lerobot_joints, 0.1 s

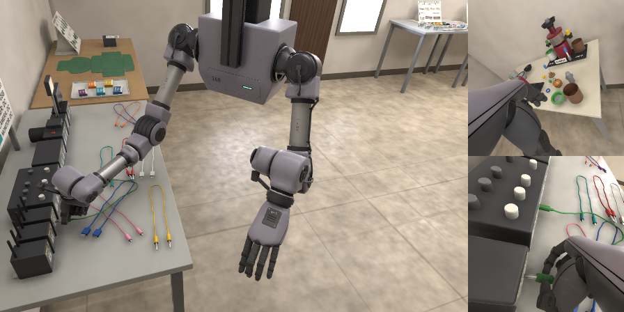R joints 34 1 49 -16 -90 157, 571 -360 29, 45 -1 -90, -79 -47 -39, 2, tips 16 33 108, 22 55 109, 5 45 62, -12 43 56, -28 40 50. L joints 19 13 118 13 -99 6, 521 322 262, 0 0 -100, -100 0 0, 96, tips 15 12 123, 26 -106 124, 5 -106 125, -16 -106 122, -40 -102 103. Torso joints 587. Base. Camera 1013 480 897, -74 -36 -57, -48 88 6
{"right_j1.pos": 34.0, "right_j2.pos": 1.3, "right_j3.pos": 48.9, "right_j4.pos": -15.9, "right_j5.pos": -90.0, "right_j6.pos": 156.7, "right_grip.pos": 2, "right_thumb_x.pos": 15.6, "right_thumb_y.pos": 33.0, "right_thumb_z.pos": 107.9, "right_index_x.pos": 21.6, "right_index_y.pos": 55.3, "right_index_z.pos": 109.3, "right_middle_x.pos": 5.0, "right_middle_y.pos": 44.8, "right_middle_z.pos": 62.3, "right_ring_x.pos": -11.8, "right_ring_y.pos": 42.8, "right_ring_z.pos": 55.7, "right_little_x.pos": -27.8, "right_little_y.pos": 40.2, "right_little_z.pos": 50.1, "left_j1.pos": 18.9, "left_j2.pos": 13.1, "left_j3.pos": 117.8, "left_j4.pos": 12.6, "left_j5.pos": -99.0, "left_j6.pos": 6.1, "left_grip.pos": 100, "left_thumb_x.pos": 15.1, "left_thumb_y.pos": 12.0, "left_thumb_z.pos": 123.1, "left_index_x.pos": 25.9, "left_index_y.pos": -105.5, "left_index_z.pos": 124.4, "left_middle_x.pos": 5.0, "left_middle_y.pos": -106.3, "left_middle_z.pos": 125.3, "left_ring_x.pos": -16.1, "left_ring_y.pos": -106.3, "left_ring_z.pos": 121.7, "left_little_x.pos": -39.7, "left_little_y.pos": -102.1, "left_little_z.pos": 103.1, "t1.pos": 587.1, "forward.pos": 0.0, "left.pos": 0.0, "turn_left.pos": 0.0}

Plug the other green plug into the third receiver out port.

{"right_j1.pos": 34.7, "right_j2.pos": 1.5, "right_j3.pos": 47.8, "right_j4.pos": -15.8, "right_j5.pos": -89.6, "right_j6.pos": 156.6, "right_grip.pos": 0, "right_thumb_x.pos": 18.2, "right_thumb_y.pos": 41.3, "right_thumb_z.pos": 104.6, "right_index_x.pos": 20.6, "right_index_y.pos": 47.9, "right_index_z.pos": 105.1, "right_middle_x.pos": 5.0, "right_middle_y.pos": 44.7, "right_middle_z.pos": 62.3, "right_ring_x.pos": -11.6, "right_ring_y.pos": 42.4, "right_ring_z.pos": 56.2, "right_little_x.pos": -27.4, "right_little_y.pos": 39.8, "right_little_z.pos": 50.8, "left_j1.pos": 19.0, "left_j2.pos": 12.9, "left_j3.pos": 117.7, "left_j4.pos": 12.5, "left_j5.pos": -99.0, "left_j6.pos": 6.1, "left_grip.pos": 100, "left_thumb_x.pos": 15.0, "left_thumb_y.pos": 12.0, "left_thumb_z.pos": 123.1, "left_index_x.pos": 25.9, "left_index_y.pos": -105.4, "left_index_z.pos": 124.4, "left_middle_x.pos": 5.0, "left_middle_y.pos": -106.2, "left_middle_z.pos": 125.3, "left_ring_x.pos": -16.1, "left_ring_y.pos": -106.3, "left_ring_z.pos": 121.7, "left_little_x.pos": -39.7, "left_little_y.pos": -102.0, "left_little_z.pos": 103.2, "t1.pos": 587.0, "forward.pos": -0.1, "left.pos": -0.2, "turn_left.pos": 0.0}
